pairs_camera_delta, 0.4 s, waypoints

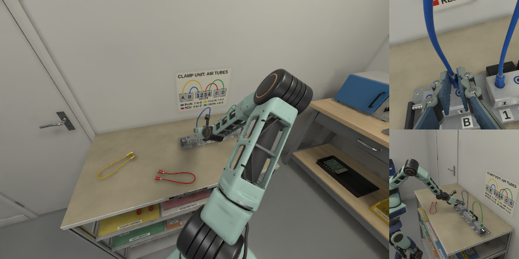R 17 2 922, -27 -7 96, 95 -20 26, 13. Base. Head -40 39. Camera 1553, 0 -78 -63

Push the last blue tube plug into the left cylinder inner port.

position x=+0 y=+13 z=+9 grip=-13 | base forward=+0 left=+0 turn_left=+0.0
